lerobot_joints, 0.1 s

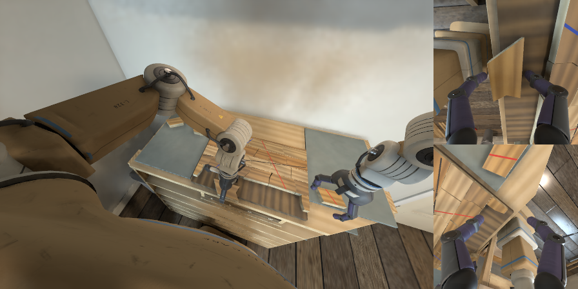R joints 102 27 -113 105 -70 5 -58, 376 -217 127, 0 1 -100, -71 -71 0, 79, tips 0 -48 146, 0 47 147. L joints 85 5 -113 100 -68 -9 11, 307 97 35, -1 0 -100, 99 11 -1, 68, tips 0 43 146, 0 -42 147. Torso joints 601. Base. Camera 86 32 605, 57 27 -78, 43 -90 0
{"right_j1.pos": 102.0, "right_j2.pos": 27.3, "right_j3.pos": -113.2, "right_j4.pos": 105.2, "right_j5.pos": -69.7, "right_j6.pos": 5.4, "right_j7.pos": -58.4, "right_grip.pos": 63, "right_thumb_x.pos": 0.0, "right_thumb_y.pos": -48.1, "right_thumb_z.pos": 145.6, "right_index_x.pos": 0.0, "right_index_y.pos": 47.4, "right_index_z.pos": 147.1, "left_j1.pos": 85.4, "left_j2.pos": 5.5, "left_j3.pos": -112.7, "left_j4.pos": 100.3, "left_j5.pos": -68.0, "left_j6.pos": -8.6, "left_j7.pos": 10.6, "left_grip.pos": 54, "left_thumb_x.pos": 0.0, "left_thumb_y.pos": 42.5, "left_thumb_z.pos": 145.9, "left_index_x.pos": 0.0, "left_index_y.pos": -42.2, "left_index_z.pos": 146.6, "t1.pos": 601.3, "forward.pos": 0.0, "left.pos": 0.0, "turn_left.pos": 0.0}

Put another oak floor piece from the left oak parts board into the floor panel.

{"right_j1.pos": 102.0, "right_j2.pos": 27.3, "right_j3.pos": -113.2, "right_j4.pos": 105.2, "right_j5.pos": -69.7, "right_j6.pos": 5.4, "right_j7.pos": -58.4, "right_grip.pos": 62, "right_thumb_x.pos": 0.0, "right_thumb_y.pos": -48.1, "right_thumb_z.pos": 145.5, "right_index_x.pos": 0.0, "right_index_y.pos": 47.3, "right_index_z.pos": 147.1, "left_j1.pos": 86.2, "left_j2.pos": 5.6, "left_j3.pos": -112.0, "left_j4.pos": 101.3, "left_j5.pos": -68.7, "left_j6.pos": -8.0, "left_j7.pos": 11.4, "left_grip.pos": 54, "left_thumb_x.pos": 0.0, "left_thumb_y.pos": 43.3, "left_thumb_z.pos": 145.9, "left_index_x.pos": 0.0, "left_index_y.pos": -42.1, "left_index_z.pos": 146.7, "t1.pos": 601.3, "forward.pos": 0.1, "left.pos": -0.1, "turn_left.pos": 0.0}
